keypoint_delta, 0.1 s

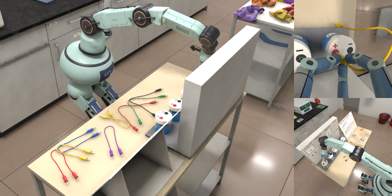R 340 836 1355, 19 89 41, 86 -35 37, 8, tips 0 -12 146, 11 6 145, -10 5 145. Base. Camera 984, 1 61 79, 100 -2 0

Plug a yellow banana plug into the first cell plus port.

R500503500507498502494503497t500505496i492495496m508496496 B500500500
